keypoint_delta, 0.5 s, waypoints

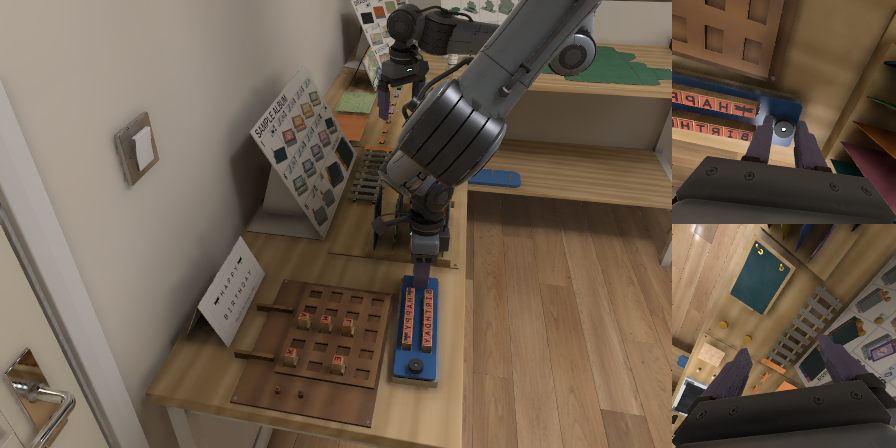R 150 525 1220, 0 100 0, -84 0 -55, 94. L 157 698 789, 0 100 0, 12 0 99, 31. Base. Camera 735, -1 58 81, 100 2 0

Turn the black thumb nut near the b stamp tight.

R500500500 L500500500495499505505500495 B500500500
